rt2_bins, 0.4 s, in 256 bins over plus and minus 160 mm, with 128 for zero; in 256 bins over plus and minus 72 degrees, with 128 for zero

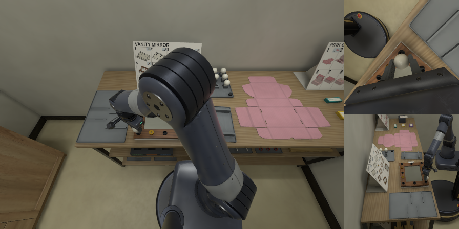R 267 407 901, 0 -1 -100, 36 93 0, 38. Base. Camera 8 169 1515, 52 10 -85, 20 -98 0

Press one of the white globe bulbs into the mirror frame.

0 129 128 125 128 128 128 255 128 128 128
